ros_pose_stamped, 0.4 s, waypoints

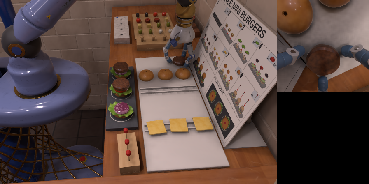R 571 200 926, 0 0 -100, -60 80 0, 66, tips 0 -41 147, 35 20 147, -36 21 147. Base. Camera 494 -612 1435, -9 76 -65, 99 10 -2
pose: {position: {x: 0.5712, y: 0.2004, z: 0.9260}, orientation: {x: -0.317, y: 0.948, z: 0.001, w: 0.000}}
gripper: {position: 0.0658}
thumb: {thumb_x: 0.0000, thumb_y: -0.0408, thumb_z: 0.1467}
index: {index_x: 0.0352, index_y: 0.0204, index_z: 0.1466}
middle: {middle_x: -0.0357, middle_y: 0.0207, middle_z: 0.1466}
base: {forward: 0.0000, left: 0.0000, turn_left: 0.000}

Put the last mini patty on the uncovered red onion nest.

pose: {position: {x: 0.5712, y: 0.2005, z: 0.9262}, orientation: {x: -0.317, y: 0.948, z: 0.001, w: 0.001}}
gripper: {position: 0.0548}
thumb: {thumb_x: 0.0000, thumb_y: -0.0344, thumb_z: 0.1467}
index: {index_x: 0.0312, index_y: 0.0173, index_z: 0.1466}
middle: {middle_x: -0.0317, middle_y: 0.0177, middle_z: 0.1466}
base: {forward: 0.0001, left: 0.0000, turn_left: 0.000}
